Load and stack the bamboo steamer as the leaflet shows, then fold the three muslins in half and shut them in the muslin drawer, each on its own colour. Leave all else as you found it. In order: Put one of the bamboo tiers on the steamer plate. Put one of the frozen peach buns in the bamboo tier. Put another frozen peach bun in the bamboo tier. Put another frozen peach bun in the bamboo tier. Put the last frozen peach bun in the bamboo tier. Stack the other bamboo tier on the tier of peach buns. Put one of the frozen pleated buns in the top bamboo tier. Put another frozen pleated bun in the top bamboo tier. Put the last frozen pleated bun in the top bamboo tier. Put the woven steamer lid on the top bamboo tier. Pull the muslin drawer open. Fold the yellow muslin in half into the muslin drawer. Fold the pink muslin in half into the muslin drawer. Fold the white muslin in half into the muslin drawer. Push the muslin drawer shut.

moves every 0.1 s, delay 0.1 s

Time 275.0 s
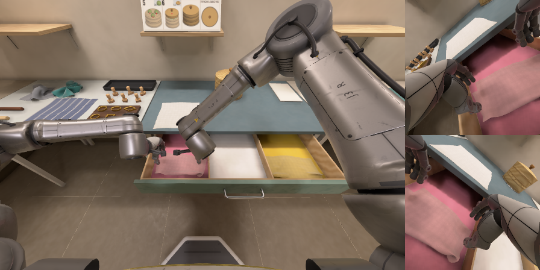C546 R496633344500600500499500600056t513515634i525587635m507587635r489587632e550515328 L450634345499600500501500400056t513485634i525413635m506413635r489412632e368559298 E500546

hold
hold
R502502499499500500500t501504500i500497500m500496500r500496500 L501501501499501500500t501496500i500503500m500504500r500504500
R502505500498499500500t501508500i500493500m500493500r500493500 L502503504t501493500i500507500m500507500r500507500
R502509502496499500500t502510500i500490500m500490500r500490500 L504507509497501500500t502490500i500510500m500510500r500510500
R502512503494498500500t502511500i500489500m500490500r500489500 L507510513496502500500t502489500i500511500m500511500r500510500
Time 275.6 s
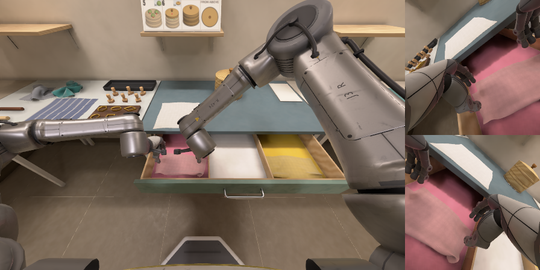C546 R496635345500600497499503600042t514522634i525580635m507580635r489580632e551517328 L451636347499600498500497400043t514479634i525420635m506420636r489419632e369560299 E500546

R502515504492498500500t502510500i500489500m500489500r500489500 L508514517495503500500t502489500i500511500m500511500r500511500
R503515506491497501500t501509500i500489500m500489500r500489499e508512504 L508515519495503500500t502490500i500511500m500511500r500511500
R503515506492497501500t501509500i500490500m500495500r500494499 L506515518495502500500t502490500m500506500r500506500
R503513505493498500500t500503500i500496500m500495500r500495500 L504513516496502500500t501497500i500505500m500506500r500506499
R502509503495499500500t500503500i500497500m500496500 L503510511497502500500t501497500i500504500
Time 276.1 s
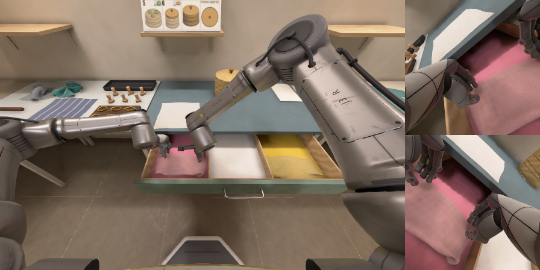C546 R497643346500599483494517598014t516535634i525565635m507567636r489566631e554522330 L454644356499599488495488401014t516464634i525434636m506434636r489433632e375564304 E500546

R502505501497499500500i500499500m500499500 L502505507498501500500t500495498i500504499m500503499r500503500
Rt501510497i499494498m500498498 L503501502t500499500i500502500m500501500
Rt500501500i500499500m500499500 Lt500500501
Rt500503500i500499500m500498500 L501499499t500501501
R501499500t500508498i500496499m500497499
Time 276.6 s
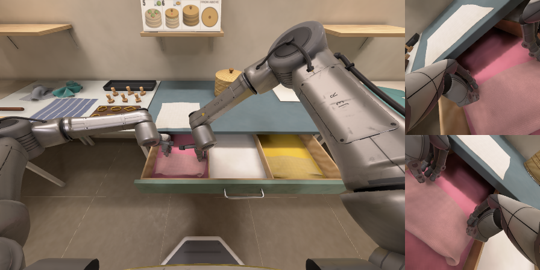C546 R497645347501598480494520598006t517540633i524562635m507563635r489564632e555524330 L454645358499599486494486401010t516463635i525437636m506437636r489436632e376564305 E500546

Rt500498500i500501500m499500500
Rt499496501m500501501
R501501499i501504501m500502501 L501500499
R501503499 L501502500
R501508499 L501507500
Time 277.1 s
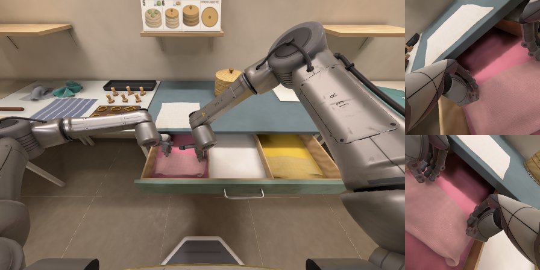C546 R498645347501598480494520598009t516538634i525563635m506563635r489564632e555524330 L454646358499599486494486401009t516462634i525437636m506437636r489436632e376565305 E500546

R501512499 L500511500
R501513499 L500512500
R501510499 L500509501
R500505500 L501505500
R501502499i500501501 L501501499
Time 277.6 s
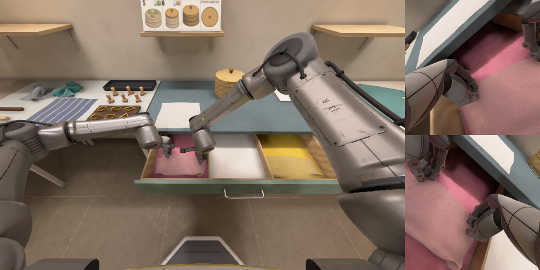C546 R498650347501598480494520598009t516538634i525562635m506563635r489564632e554528331 L454651358499599486494486401008t516462634i525438635m506437636r489436632e377567305 E500546

Lm500499500
Li500498500
Ri500503501
hold
Ri500504501
R501502498499500500500 Lm500499500
Ri500504502 L500501498i501498501
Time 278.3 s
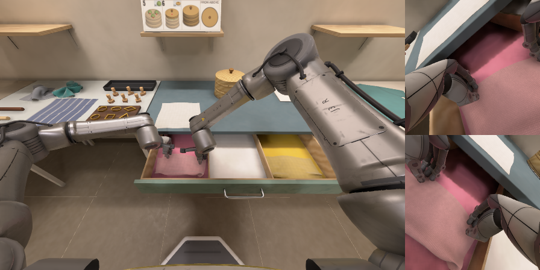C546 R498650348500598480493520598008t516538634i524561635m506563635r489564632e554529332 L454651359499599487494486401008t516462634i525438635m506437635r489436632e377568306 E500546

R500502499i501505502 L499501497
R498502500 L497501495i500497501
R497502501 L495501493
R496502502i501506502 L493501491i500498501
R495501502i501507502 L492502491
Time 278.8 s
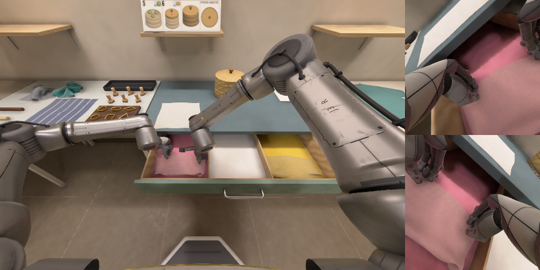C546 R496650349500598480493520598008t516538634i524560635m506563635r489564632e553529332 L452651357499599487494487401010t516462634i525436635m506436635r489436632e375567304 E500546

R494502502 L492503491
R495502503i502508502 L492503491
R496501502i502508502 L493503492
R497501502i502509502 L495503493
R498501501 L497502495
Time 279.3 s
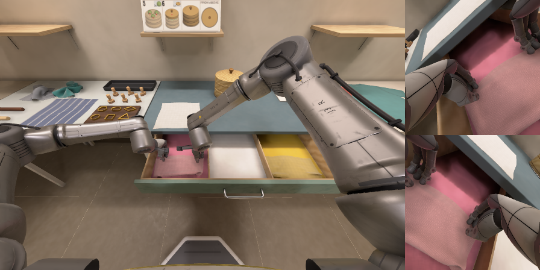C546 R494650350500598480493520598009t516538634i525562635m506563635r489564632e552530332 L449651354499599487494487401009t516462634i525437636m506436635r489436632e372566301 E500546

Ri501508502 L498502496
R500501499
Li500499500
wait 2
R501498499 L499499498
R500493498 L499495498
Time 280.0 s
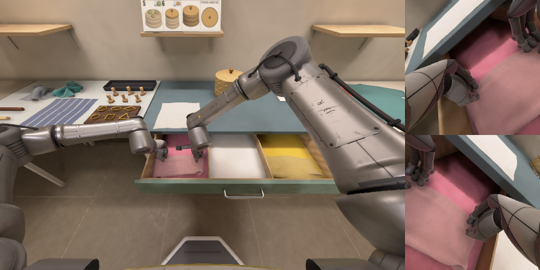C546 R493650351500598480493520598009t516538634i525563635m506563635r489564632e551530332 L449651353499599487494487401009t516462634i525437635m506436635r489436632e372566301 E500546

R500486496502500500500 L500489497
R501480493504500500500i500499500 L502483495501500500500
R502477488507500500500i499495499e495480495 L502479490504499500500i500501500
R502478484510501500500i499494498e490479494 L502480485507498500500
R501483482510501501500e488486495 L501483481508498500500
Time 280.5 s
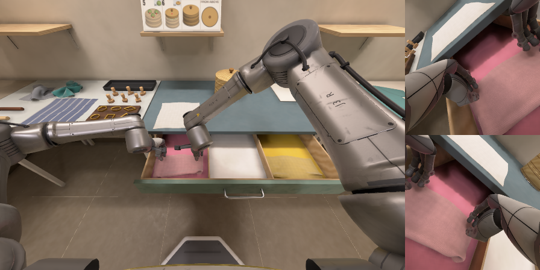C546 R493641347500599489494511599010t516538634i525565636m506563635r489564632e550521329 L449643349499600492496492400009t516462634i525437636m506436635r489436632e369562298 E500546

R501488483509500501500 L501487479507499500500
R501495486507500500500 L501491483505499500500
R500498490505500500500 L502495488
R499500494 L502498494
hold
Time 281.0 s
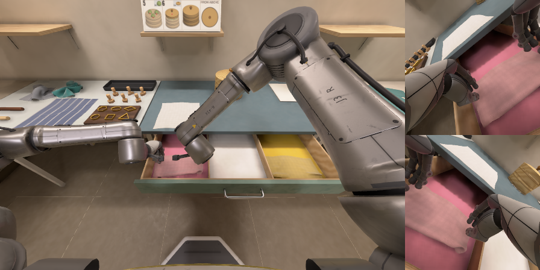C546 R493638341499600500494500600009t516538634i525563635m506563635r489564632e546519328 L449639343500600499497499400009t516462634i525437636m506436635r489436632e367562296 E500546

hold
hold
Lt498514500i500502500m500502500r500502500
Lt497518501
Lt497519500
Lt497518499
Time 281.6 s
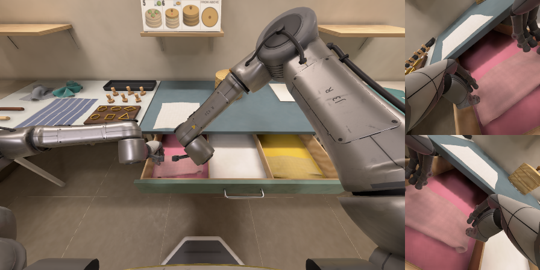C546 R493638341499600500494500600009t516538634i525563635m506563635r489564632e546519328 L449639343500600499497499400022t514476635i525439636m506438635r489438632e367561296 E500546

hold
hold
hold
hold
hold
hold
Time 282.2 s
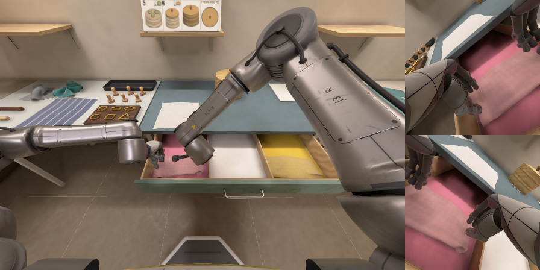C546 R493638341499600500494500600009t516538634i525563635m506563635r489564632e546519328 L449639343500600499497499400036t512491634i525439636m506438635r489438632e367561296 E500546

Rt497484500i500498500m500498500r500498500
hold
Rt497484499
hold
Rt499496500
hold
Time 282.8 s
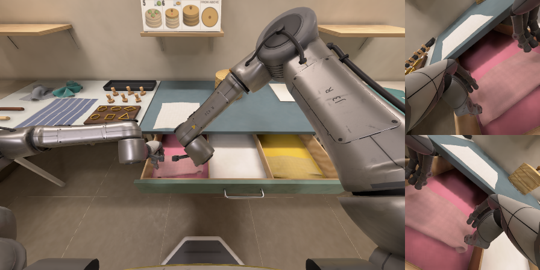C546 R493638341499600500494500600026t514520634i525562635m506561635r489562632e546519328 L449639343500600499497499400036t512491634i525439636m506438635r489438632e367561296 E500546

hold
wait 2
R501501497501500500500 L501500497501499500500
R501504495 L500502494
R500507491503499500500 L500506489502498500500
R499509487504498500500 L500509487503498501500
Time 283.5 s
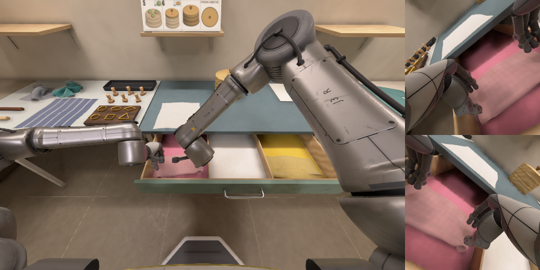C546 R493639340499600501494499600027t513518634i525562635m506561635r489562632e544520329 L449640341500600500499500400036t512491634i525439636m506438635r489438632e367563295 E500546

R499511484505498500500 L501510485504497500500
R499511485505498500500 L500510485504497500500
R500509488504498500500 L500507487503497500500
R500506493 L501504491
R501503496501500500500 L502502495
